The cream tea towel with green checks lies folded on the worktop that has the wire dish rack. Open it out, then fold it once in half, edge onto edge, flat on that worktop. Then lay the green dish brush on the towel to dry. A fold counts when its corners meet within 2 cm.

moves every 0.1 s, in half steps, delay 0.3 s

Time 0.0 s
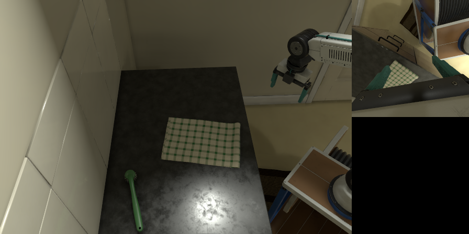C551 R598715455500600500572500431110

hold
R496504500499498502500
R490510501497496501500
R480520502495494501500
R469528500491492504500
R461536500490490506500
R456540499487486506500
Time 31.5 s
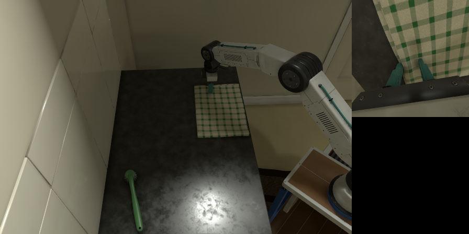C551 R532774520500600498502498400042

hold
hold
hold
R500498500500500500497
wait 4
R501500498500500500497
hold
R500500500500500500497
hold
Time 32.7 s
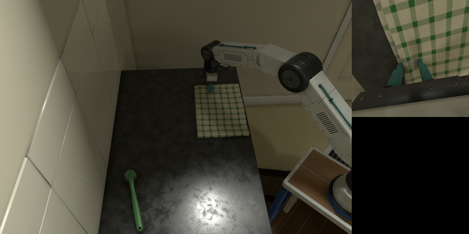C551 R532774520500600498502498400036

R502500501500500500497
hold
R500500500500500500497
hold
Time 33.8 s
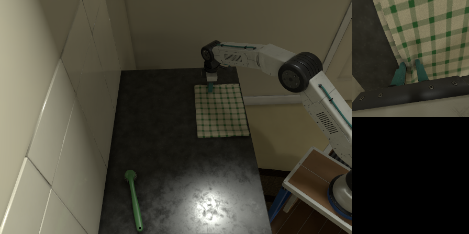C551 R532774520501600498502498400027

hold
R500500500500500500505
R500500500500500500497
hold
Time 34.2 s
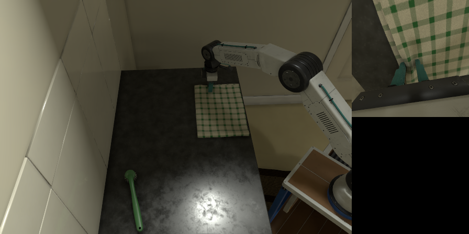C551 R532774520500600497502497400032

hold
hold
R501500498500500500497
hold
R500500500500500500497
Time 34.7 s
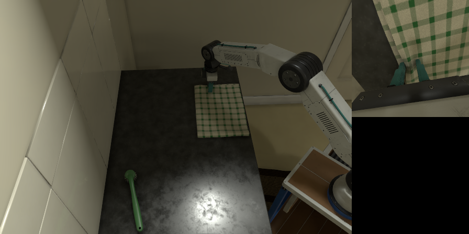C551 R532774520500600497502497400029

hold
R500500500500500500497
hold
R500500500500500500497
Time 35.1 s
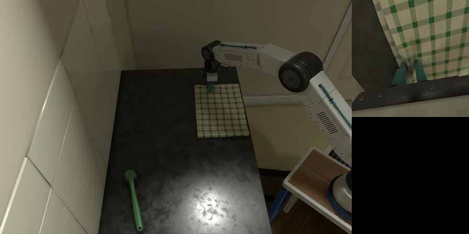C551 R532774520500600497502497400023

hold
R502498501500500500497
hold
R500500500
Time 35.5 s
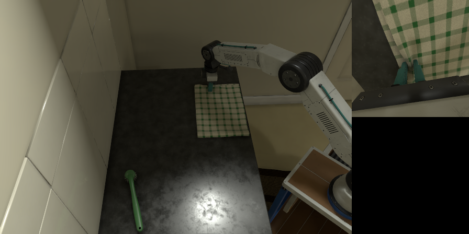C551 R532774520500600497502497400017

hold
hold
hold
R500500500500500500494
hold
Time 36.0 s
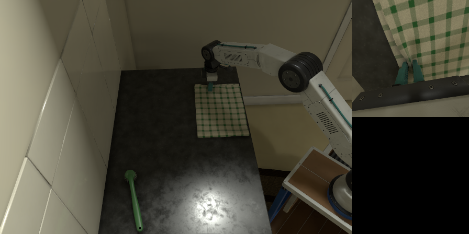C551 R532774520500600497502497400014

R500500500500500500494
hold
hold
R500498500500500500497
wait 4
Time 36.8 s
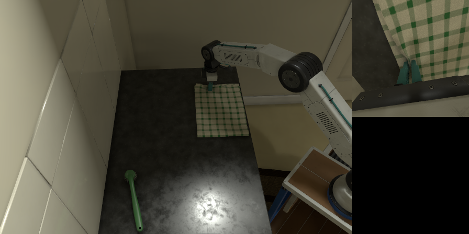C551 R532774520500600497502497400008

hold
R501500498500500500497
hold
R500500500
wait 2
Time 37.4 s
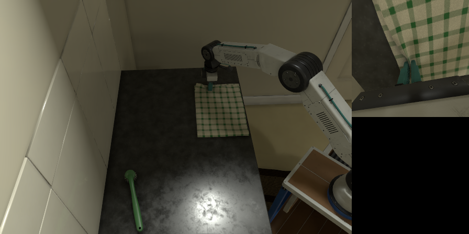C551 R532774520500600497502497400006

R501492498
R500484496503500499500
R500474493
R498466492
R499458490500498500500
R502454489
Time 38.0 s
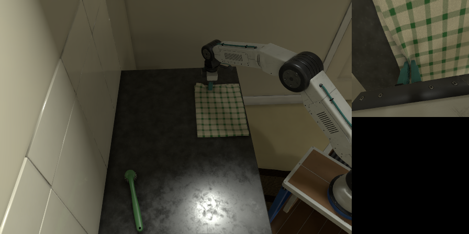C551 R532772519500600498502498400006

R503452490
R503452490
R502450489503500499500
R502450489
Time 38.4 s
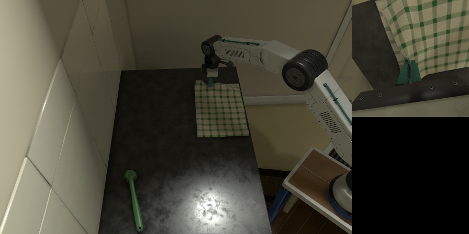C551 R532763517500600498503498400006

R499450486
R499450483502500501500
R497450477
R498452476
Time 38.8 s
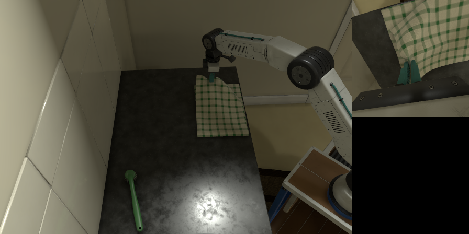C551 R533752515500600499503499400006

R501452475
R505452475
R504454474
R499458474
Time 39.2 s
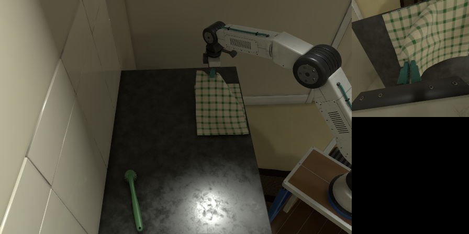C551 R532741510500600500503500400006

R500460469
R502462466
R502466469
R501474475
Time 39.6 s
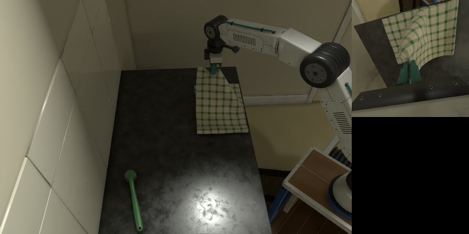C551 R532731504500600500503500400006

R500482481
R500486488
R501492494
hold
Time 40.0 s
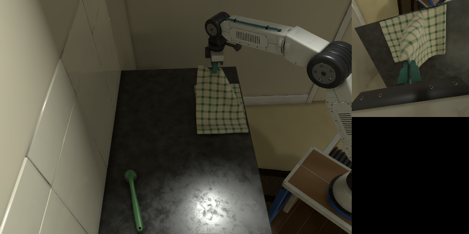C551 R533725498500600500503500400006

hold
hold
R500498500
hold
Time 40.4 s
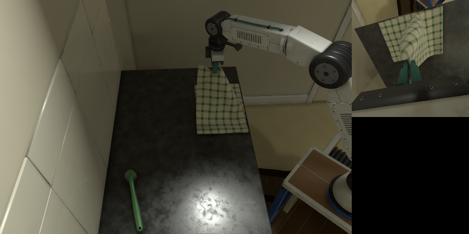C551 R533723496500600500503500400006

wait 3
R501492494
R502484485
R501474470
R500466461
R500456449
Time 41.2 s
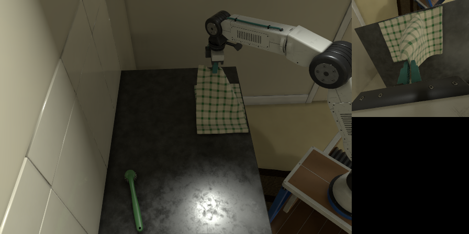C551 R533722495500600500503500400006

R499452439
R499454432503500499500
R500460430
R499464427504500500500
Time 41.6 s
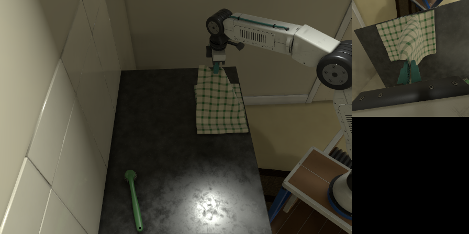C551 R533714486500600500503500400006

R500468426504500500500
R504476423504500500500
R506484424504500500500
R507488422505500499500
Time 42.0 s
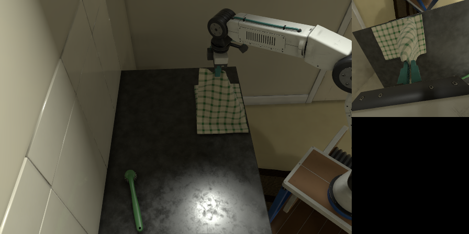C551 R532705470500600503503503400006

R505490421505500499500
R502496422506500501500
R501502424509500501500
R501508424509500501500
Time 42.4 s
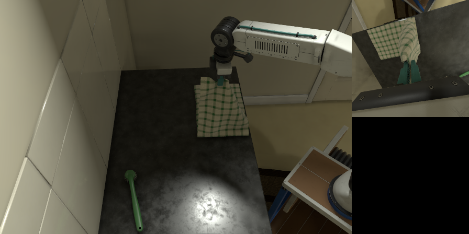C551 R534702453500600508503508400006

R499512423509500501500
R499514427509500501500
R500518430510500499500
R500522430510500499500
